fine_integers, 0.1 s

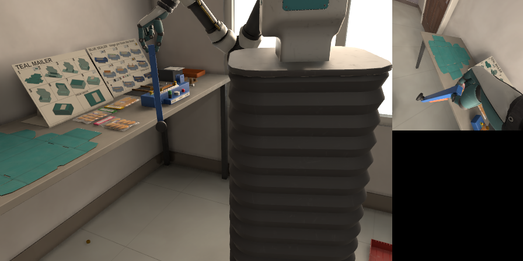R 421 -269 1118, 0 0 -100, 97 26 0, 6, tips 15 32 124, 15 62 125, 7 45 63, -10 43 56, -22 42 51. Base. Camera 116 839 1277, 14 -91 -38, -99 -13 -5
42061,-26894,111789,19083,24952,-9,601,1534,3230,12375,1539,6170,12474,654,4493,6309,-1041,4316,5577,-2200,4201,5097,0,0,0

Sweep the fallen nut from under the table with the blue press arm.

42076,-26950,111836,19093,24962,2,0,1797,5235,11664,1857,4259,11752,648,4445,6333,-1016,4265,5591,-2136,4114,5164,-2030,4567,-186
